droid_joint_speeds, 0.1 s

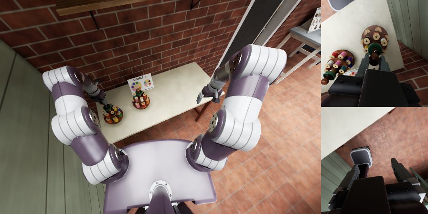R joints 25 12 31 100 0 37 -25, 386 -339 1132, 0 0 -100, 0 -100 0, 94. L joints 23 41 25 73 0 40 142, 494 368 1048, 1 0 -100, 27 96 1, 30. Torso joints 881. Base. Camera 10 -6 1741, 51 -5 -86, -10 -100 0

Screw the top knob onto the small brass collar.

[0.00, 0.00, 0.00, 0.00, 0.00, 0.00, 0.00, 0.00, 0.00, 0.00, 0.00, 0.00, 0.00, 0.00, 0.00, 0.79, 0.000, 0.000, 0.000, 0.00]
